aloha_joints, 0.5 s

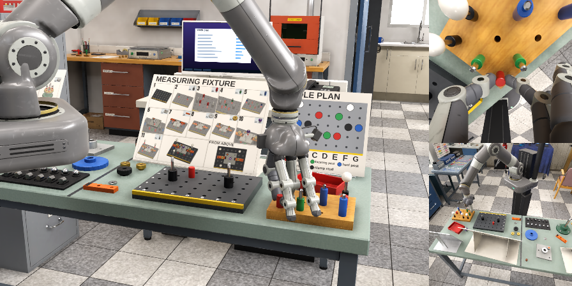R joints -12 47 -25 103 21 43 53, 601 -69 32, 0 0 -100, -10 -99 0, 12, tips 0 -19 175, 30 103 173, 0 16 177, -30 99 175. Torso joints 862. Base. Camera -22 -921 440, 45 86 -26, 89 -46 1
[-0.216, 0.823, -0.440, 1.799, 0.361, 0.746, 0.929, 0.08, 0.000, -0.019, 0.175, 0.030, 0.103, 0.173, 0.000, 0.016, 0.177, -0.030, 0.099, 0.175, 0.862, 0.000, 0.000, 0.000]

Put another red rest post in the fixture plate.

[-0.244, 0.768, -0.468, 1.816, 0.319, 0.791, 0.933, 0.00, 0.000, -0.004, 0.169, 0.030, 0.108, 0.170, 0.000, -0.006, 0.167, -0.030, 0.098, 0.175, 0.862, 0.000, 0.000, 0.000]
